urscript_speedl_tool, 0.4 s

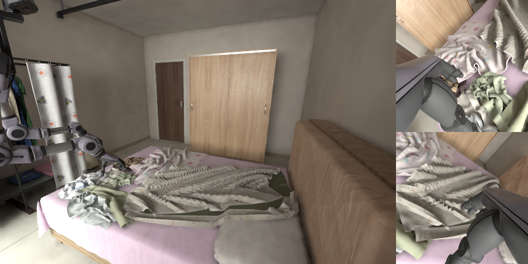R -509 483 901, 0 100 0, 66 0 75, 96, tips 15 -12 123, 26 105 124, 5 106 125, -16 106 122, -40 102 103. L -875 487 1318, 0 100 0, -62 0 -79, 96, tips 15 12 123, 26 -105 124, 5 -106 125, -16 -106 122, -40 -102 103. Base. Camera 1380, 0 25 97, 100 -1 0

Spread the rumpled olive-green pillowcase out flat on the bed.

speedl(in_tool([0.000, 0.001, 0.089, 0.00, 0.00, 0.00]), a=5) # right
rq_move(0) # right
set_thumb([0.000, 0.000, 0.000]) # right
set_index([0.000, 0.000, 0.000]) # right
set_middle([0.000, 0.000, 0.000]) # right
set_ring([0.000, 0.000, 0.000]) # right
set_little([0.000, 0.000, 0.000]) # right
speedl(in_tool([0.000, 0.000, 0.088, 0.00, 0.00, 0.00]), a=5) # left
rq_move(0) # left
set_thumb([0.000, 0.000, 0.000]) # left
set_index([0.000, 0.000, 0.000]) # left
set_middle([0.000, 0.000, 0.000]) # left
set_ring([0.000, 0.000, 0.000]) # left
set_little([0.000, 0.000, 0.000]) # left
set_base([0.000, 0.000, 0.000])
